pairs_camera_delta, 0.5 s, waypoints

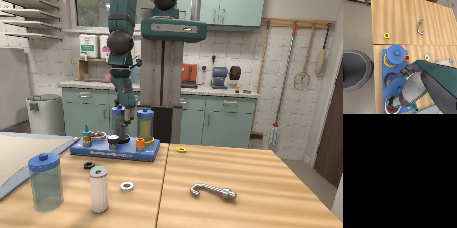R -177 0 717, -42 63 65, 47 77 -44, 66, tips 16 7 125, 21 87 126, 4 88 125. Base. Camera 325, 5 -96 -26

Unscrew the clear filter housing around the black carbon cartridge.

position x=-1 y=+0 z=+2 rotation rx=-0.1 ry=+10.3 rz=+2.6 grip=+13 thumb thumb_x=+0 thumb_y=-7 thumb_z=+0 index index_x=+0 index_y=+7 index_z=+0 middle middle_x=+0 middle_y=+8 middle_z=+0 | base forward=+0 left=+0 turn_left=+0.0
